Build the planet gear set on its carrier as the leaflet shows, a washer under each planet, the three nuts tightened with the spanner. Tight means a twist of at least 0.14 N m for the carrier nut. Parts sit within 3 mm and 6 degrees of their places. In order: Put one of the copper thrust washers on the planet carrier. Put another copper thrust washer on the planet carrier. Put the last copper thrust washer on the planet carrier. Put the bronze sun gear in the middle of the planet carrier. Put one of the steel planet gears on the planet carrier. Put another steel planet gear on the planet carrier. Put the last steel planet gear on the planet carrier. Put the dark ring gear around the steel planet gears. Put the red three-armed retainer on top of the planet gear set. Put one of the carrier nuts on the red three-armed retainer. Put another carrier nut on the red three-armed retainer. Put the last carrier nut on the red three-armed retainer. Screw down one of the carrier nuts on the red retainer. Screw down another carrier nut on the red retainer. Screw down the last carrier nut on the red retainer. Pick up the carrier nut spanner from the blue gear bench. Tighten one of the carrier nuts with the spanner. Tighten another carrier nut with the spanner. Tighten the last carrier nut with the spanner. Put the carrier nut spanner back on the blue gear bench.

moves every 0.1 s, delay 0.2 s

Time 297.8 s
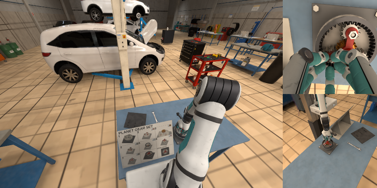C539 R587696361500600500586500449017t500483646i516495646m510513646r490513646l484495646e560549310

R500500499500449500500
R500499499500449500500
R500499500500449500500
R500499500500449500500
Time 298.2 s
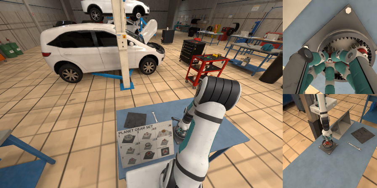C539 R587696361500600500597500524018t500482646i516495647m510514646r490514646l483495647e560549310

R500499499500449500500
R500499499500449500500
R500499499500449500500
R500500499500449500500
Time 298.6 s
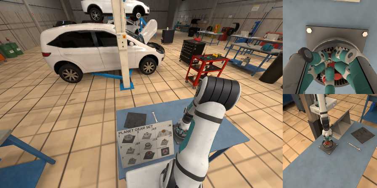C539 R587696361500600500552500586018t500482646i516495647m510514646r490514646l483495647e560549310

R500500499500449500500
R500499499500449500500
R499499499500449500500
R500500499500449500500
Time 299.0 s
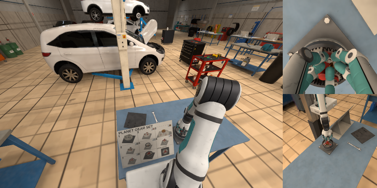C539 R587696361500600500477500597018t500482646i516495647m510514646r490514646l483495647e560549310

R500500499500449500500
R500501499500449500500
R500502499500449500500
R500503499500449500500
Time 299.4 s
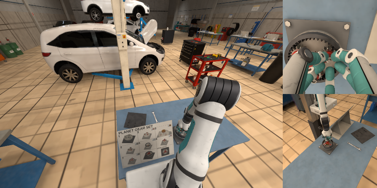C539 R587696361500600500415500553018t500482646i516495647m510514646r490514646l484495647e561549310

R500504499500449500500
R500504499501449500500t500502500i497501500m498498500r501498500l503501500
R500502499501449500500t500504500i495501500m497497500r502497500l505501500
R500501498500454500500t500503501i496501500m497496500r503497500
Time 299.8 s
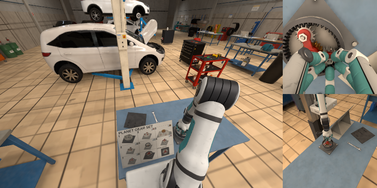C539 R587698361500600500405500469018t500483646i516495647m510514646r490514646l484495647e561550312

R499500499500472500500t500498501i498501499m499499500r501500500l502501499
Rt500500499i495502496m497496497r503497497l505502496
R499501499r502496497l506503496
Rt500502499l504502498
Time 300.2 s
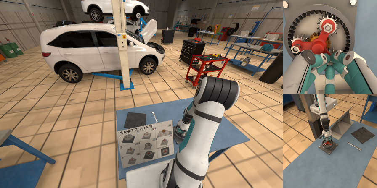C539 R587698361500600500434500425011t500487646i513496647m508511647r492512647l487495647e561550312

R500500499500505500500m498498498r501498499
R499500499500524500500
R499500499500543500500
R499500499500550500500
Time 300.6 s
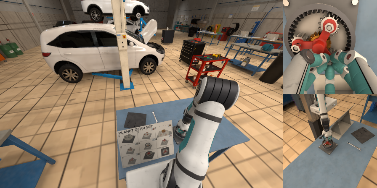C539 R587698361500600500429500430010t500487645i513495646m508511646r493510645l488496646e561550312

R499500499500552500500l504500498
R499500499500552500500
R500500499500552500500l505496498
R500500499500552500500t500501499m498498498l506497497
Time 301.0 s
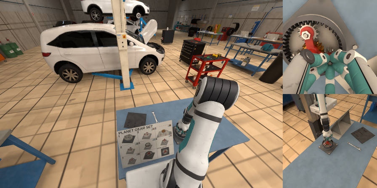C539 R587698361500600500400500496010t500486645i513494646m508510645r493510645l487499646e561550312

R500500498500553500500
R501500498500553500500i496503498m498498499l507492498
R501500498500552500500
R500501498500552501500t500503499i497502499l502499500
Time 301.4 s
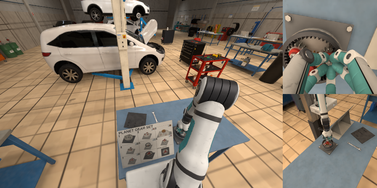C539 R587698361501600500426500568010t500485645i512496645m507509644r494511645l489499645e561550311

R499501498500552501500t500502499l503501498
R499502498500552500500
R499502499500552500500l503500499
R499502499500552500500
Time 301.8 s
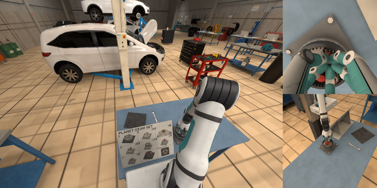C539 R587698361500600500485500599009t500487645i511496645m507509644r493510645l489497645e561550311

R500502499500553501500t500501500i497501498
R499502498500552501500
R498502498500552500500r501497498
R498502499500552500500r501496498
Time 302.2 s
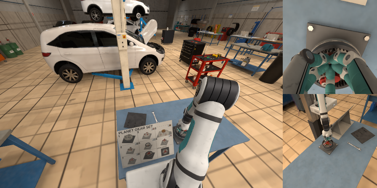C539 R587698361500600500566500575009t500487645i510496645m507509644r493511645l490499644e561550311

R499502499500552500500i497502499
R500503499500552501500m498498499
R499502500500552501500
R499502500500552500500
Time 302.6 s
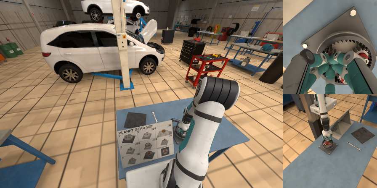C539 R587698361500600500599500516009t500487645i510496645m507509644r493511645l490498644e561550311

R499502499500552500500i497502498l503500499
R499502498500552500500
R499503498500552500500
R499503499500552500500
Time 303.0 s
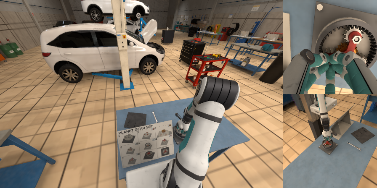C539 R587697361500600500582500443008t500487645i510496645m507508645r493510645l490497644e561550311

R499502499500553500500
R499502499500553500500
R499503499500546500500
R498503498500526500500r501497499
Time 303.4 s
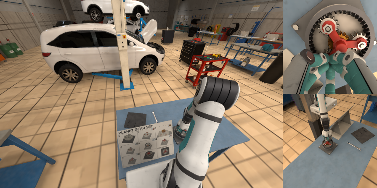C539 R587697361500600500518500402008t500487645i510496645m508508644r494510645l491497644e561550311

Rt500502499
hold
hold
hold
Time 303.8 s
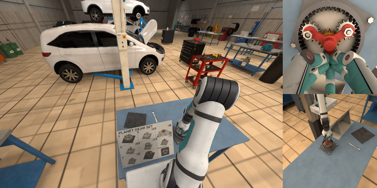C539 R587697361500600500476500403008t500487645i510495645m507508644r494510645l491497644e561550311

Rt500499500i500501499m499501500r499499499l499500500
Rt500497501i505500501m502505502r497503501l494498502
Rt500495501i507499501m504507502r495505501l491497502
Ri507499502m504507503r496504502l493498502
Ri505499501r498503501
R500498499i506499502m501502501
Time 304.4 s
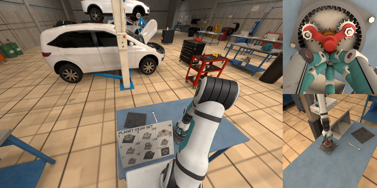C539 R587698361500600500476500403019t500482646i515495645m510514646r490514646l484495646e561550311

R500495499
R501492499i503500501
R500492499i499500500
R500494499
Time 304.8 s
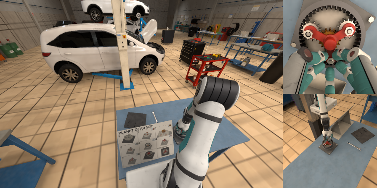C539 R587697361500600500476500403022t500481646i520494647m511516647r489515646l483494646e561550311

R500496499
Ri499500500
hold
hold
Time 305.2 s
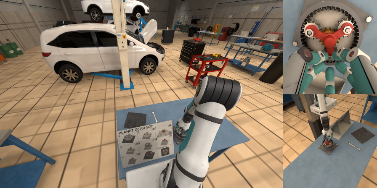C539 R587695361500600500476500403022t500481646i519494647m511516647r489515647l483494646e560548309

R500500499500479500500
R500500499500457500500
R500500499500450500500
R500499499500449500500
R500499499500449500500
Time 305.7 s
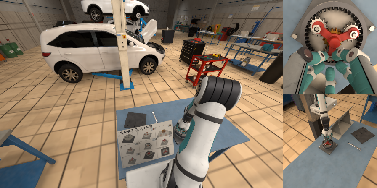C539 R587695361500600500507500400022t500481646i518494647m511516647r489515647l483494646e560548309

R500499499500449500500
R500500499500449500500
R500500500500449501500
R500499499500449501500
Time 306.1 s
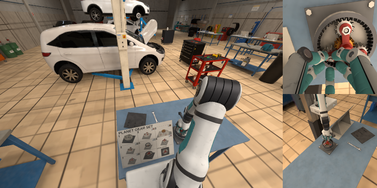C539 R587695361500600500575500434022t500481646i518494647m511516647r489515647l483494646e560548309

R501499499500449500500
R501499499500449500500
R500499499500449500500
R500499499500450500500
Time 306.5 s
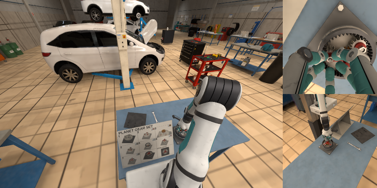C539 R587695361500600500600500505022t500481646i518494647m511516647r489515647l483494646e560548309

R500499499500449500500
R500500499500449500500
R500500499500449500500
R500499499500449500500
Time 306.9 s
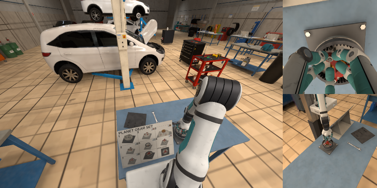C539 R587695361500600499568500574022t500481646i518494647m511516647r489515647l483494646e560548309

R500499499500449500500
R500500499500449500500
R500500499500449500500
R500499499500450500500
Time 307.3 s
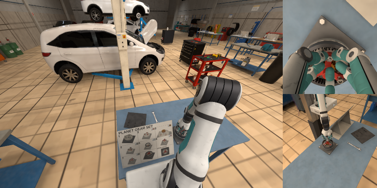C539 R587695361500600500487500599022t500481646i518494647m511516647r489515647l483494646e560549309

R500499499500450500500
R500499499500449500500
R500499500500449500500
R500499500500449500500
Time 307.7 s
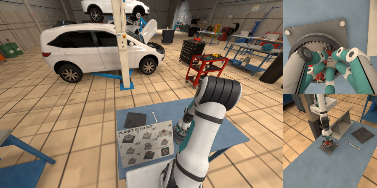C539 R587695361500600500428500569022t500481646i518494647m511516647r489515647l483494646e560549309

R499500499500449500500
R499500499500449500500
R500500499500449500500
R500500499500452500500
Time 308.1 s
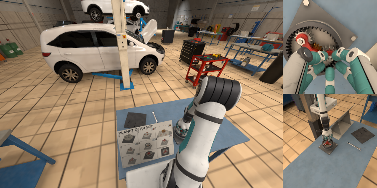C539 R587695361500600500401500489022t500481646i518494647m511516647r489515647l483494646e560549310

R500502499500459500500
R500504499501470500500
R500507499501485500500
R500507499t500503500i497501500m497497499r502498500l503501500
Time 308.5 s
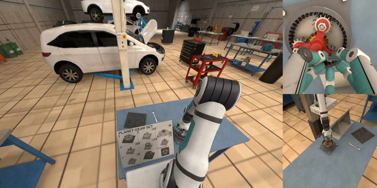C539 R587696361500600500429500430022t500481646i518494647m511516647r489515647l483494646e560549310

Rt500504501i495502500m496495500r503496500l504501500
Rt500503501i495502500m497495500l505501500
Rt500500501i498501499m499499499r500499499l501500499
Rt500502498i495502497m497495496r503496497l505502497
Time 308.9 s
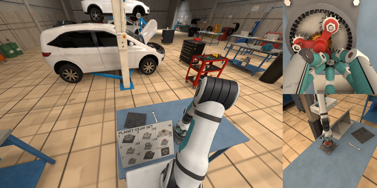C539 R587698361500600501435501424016t500485646i516495647m509513647r490514647l485495647e561550312

Rt500502498i495502496m496495496r503496497
Rt500503499i494502497m496494497r503496498l505502498
hold
hold
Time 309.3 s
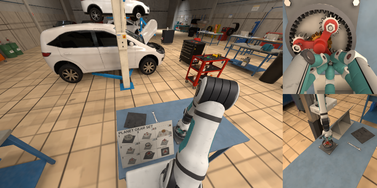C539 R587698361500600501435501424011t500487645i514495646m508512646r493510645l488496645e561550312

hold
R499500499500522500500
R500500499500544501500
R500500500500551501500
R500500500500552500500
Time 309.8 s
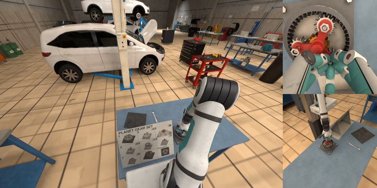C539 R587698361500600501414500449009t500487646i513494646m509510646r493510645l489497645e561550311

R499501499500552500500
R499501499500552500500i496504498m496498498l503500499
R499501499500552500500
R499501499500552500500t500502498i497503498m496499498l504499498
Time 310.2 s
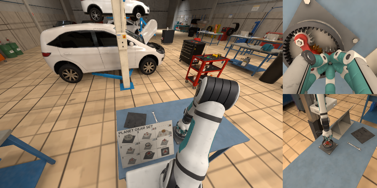C539 R587698361500600501401500514008t500487646i512495646m508509646r494510645l489497645e561550311

R500501499500552501500m497497498l504498498
R500502499500552501500
R499501499500552500500
R499501499500552500500t500501500l503500499
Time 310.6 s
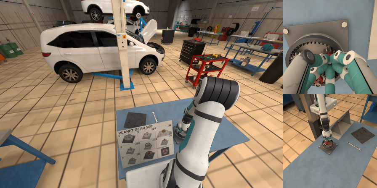C539 R587698361500600500439500579007t500488645i511496645m507509645r494510645l490497645e561550311

R499502499500552501500i496501498
R499502499500552501500
R499502499500552500500
R499502499500552500500
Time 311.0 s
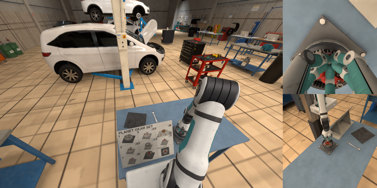C539 R587698361500600500512500599007t500487645i511496645m507508645r494509644l489496645e561550311

R499502499500552501500
R499502499500552501500
R499502500500552500500l503501498
R499502499500552500500
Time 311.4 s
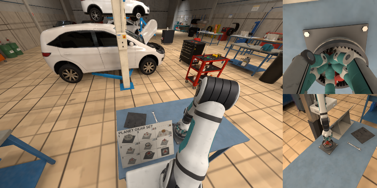C539 R587698361500600500578500562007t500487645i511496645m507509645r494509644l489496645e561550311

R499502499500552500500
R499501499500552500500l503499499
R499502499500552500500
R499502499500552500500t500502499
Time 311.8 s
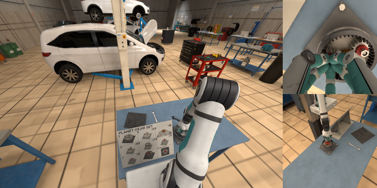C539 R587698361500600500599500489007t500488645i510496645m507508645r495510644l490498644e561550312

R499502499500552500500r500497499l502500499
R499502499500552500500
R499502499501552500500
R499502499501552500500
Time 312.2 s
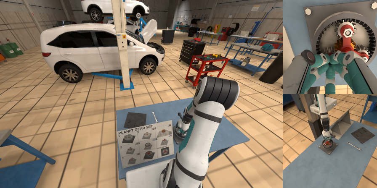C539 R587698361500600500563500422007t500488645i511496645m507508645r494510644l490497644e561550312

R499502499500552500500
R499502499500547501500
R499502499500528500500
R499502499500510500500
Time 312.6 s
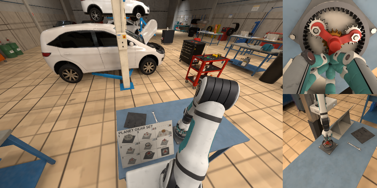C539 R587698361500600500491500400007t500488645i511495645m508508645r494510644l490497644e561550311

hold
hold
R499498499500479500500t500501499i498501499m498499499r501498499l502500500
R499494499500457500500t500501500i499500500m499500500r500499500l501500500
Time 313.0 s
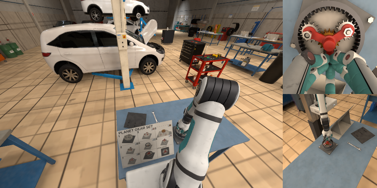C539 R587698361500600500475500403007t500488645i511495645m508508645r494510644l490497644e561550311

R499494499500449500500t500498500i502499500m501502500r499502500l498499500
R500497499500449500500t500497501i504499501m502504501r497503501l496499501
R500499499500449500500t500497500i504499501m502504501r497503501l495499501
R500499499500449500500t500497501i504500501l496499502
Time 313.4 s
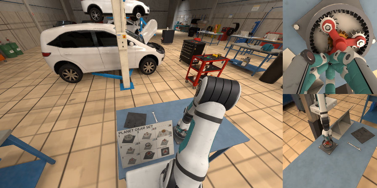C539 R587696361500600500535500406010t500486646i512495645m508510645r493511645l489496644e560549310

R500499499500449500500r498502501
R500499499500449500500m501501500l498499501
R500499500500449500500
R500499500500449500500m500501500
